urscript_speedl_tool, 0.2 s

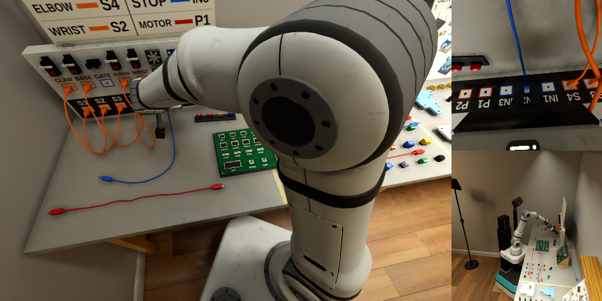R -199 430 478, -13 72 69, -98 -1 -18, 11. Base. Head 21 56. Camera 498, 0 83 56, 100 0 0

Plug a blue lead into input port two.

speedl(in_tool([-0.012, -0.001, 0.018, 0.00, 0.01, -0.06]), a=5)
rq_move(255)
set_base([0.000, 0.000, 0.00])
set_head([0.00, 0.00])
